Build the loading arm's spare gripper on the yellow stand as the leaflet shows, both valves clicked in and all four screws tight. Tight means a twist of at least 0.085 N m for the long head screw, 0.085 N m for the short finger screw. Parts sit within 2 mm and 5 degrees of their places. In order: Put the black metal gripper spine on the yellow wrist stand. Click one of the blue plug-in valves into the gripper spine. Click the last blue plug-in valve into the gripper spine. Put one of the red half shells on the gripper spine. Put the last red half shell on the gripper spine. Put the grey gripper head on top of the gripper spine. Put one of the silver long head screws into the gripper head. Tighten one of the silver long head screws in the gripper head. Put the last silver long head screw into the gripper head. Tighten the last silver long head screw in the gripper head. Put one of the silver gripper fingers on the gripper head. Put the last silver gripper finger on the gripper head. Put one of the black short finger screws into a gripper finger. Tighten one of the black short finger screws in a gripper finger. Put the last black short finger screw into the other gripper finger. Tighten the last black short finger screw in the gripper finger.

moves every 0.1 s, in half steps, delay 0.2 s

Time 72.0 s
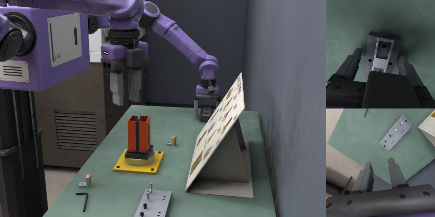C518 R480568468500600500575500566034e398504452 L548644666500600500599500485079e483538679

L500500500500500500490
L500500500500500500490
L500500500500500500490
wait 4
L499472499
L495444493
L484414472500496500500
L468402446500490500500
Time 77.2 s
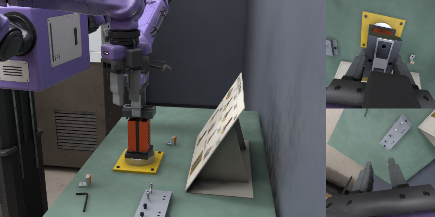C518 R480568468500600500575500566034e398504452 L481604556500600500516500599057e495515632

L499512501
hold
hold
hold
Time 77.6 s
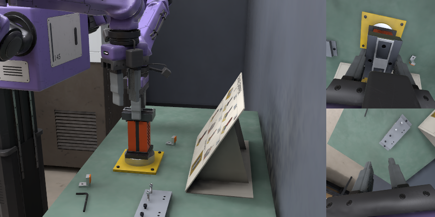C518 R480568468500600500575500566034e398504452 L481606556500600500516500599057e495516631

L500502500500500500514
hold
hold
hold
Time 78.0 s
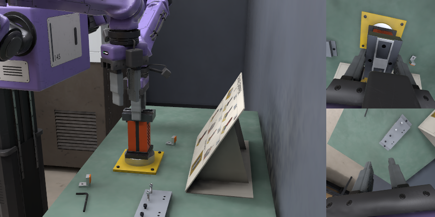C518 R480568468500600500575500566034e398504452 L481607556500600500516500599071e495516631

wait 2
R506522511500498500488 L499472501
R513548525500494500500 L500444503
R522582539500484500500 L511414518
R526604545500472500500 L523402537
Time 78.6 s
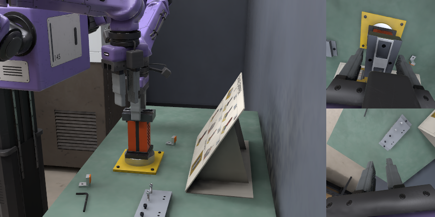C518 R481569469500600500575500566022e399504452 L481605556500600500516500599071e495516631

R528618550500458500500 L540406563
R527624551500448500500 L552418585
R525624550501442499500 L561434599
R525626547501440499500 L565446607
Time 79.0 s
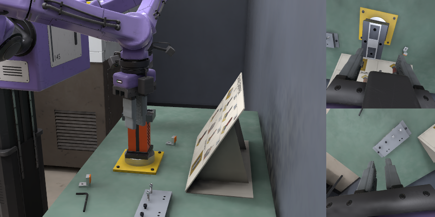C518 R485587476499600500562501578022e408506452 L486589563500600499516501599071e492509641

R523628543501442499500 L566456609
R520628537501448499500 L566462611
R517620529501460499500 L568466613
R512606522501474499500 L569468614
